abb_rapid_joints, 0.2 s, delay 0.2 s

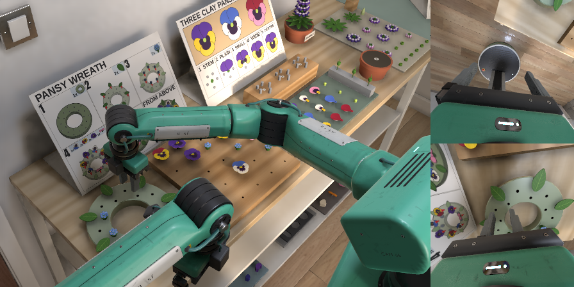R joints 71 26 -69 76 -110 97 -38, 700 -165 76, 1 0 -100, -99 12 -1, 32. L joints 93 21 -78 128 -80 99 -72, 359 22 232, -1 0 -100, 0 -100 0, 110. Torso joints 580. Base. Camera 144 382 1019, 34 -60 -72, -85 -53 4
T_ROB_R: MoveAbsJ [71.0,26.4,-68.9,75.6,-110.1,96.7,-38.3], vmax, fine, tool0;
T_ROB_R: g_MoveTo 32.5;
T_ROB_L: MoveAbsJ [92.7,21.0,-77.8,128.1,-79.6,98.7,-71.9], vmax, fine, tool0;
T_ROB_L: g_MoveTo 110.0;
Set_torso [579.9];
Set_base [0.0,0.0,0.0];

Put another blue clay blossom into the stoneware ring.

T_ROB_R: MoveAbsJ [70.7,38.6,-69.0,78.5,-106.6,94.5,-64.4], vmax, fine, tool0;
Set_base [0.0,0.1,0.0];
